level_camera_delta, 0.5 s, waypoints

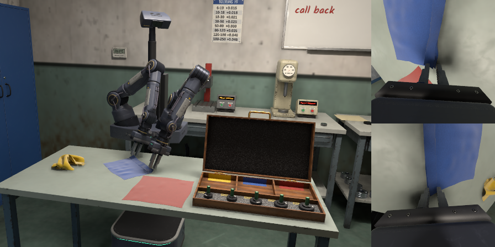R -274 606 1678, -34 91 -22, -76 -41 -51, 19. L -149 604 1493, -33 92 -23, 76 40 51, 18. Base. Camera 636, 1 24 97, 100 -3 0

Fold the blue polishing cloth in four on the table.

R499466500514500479513 L498464500514500480514 B500500500
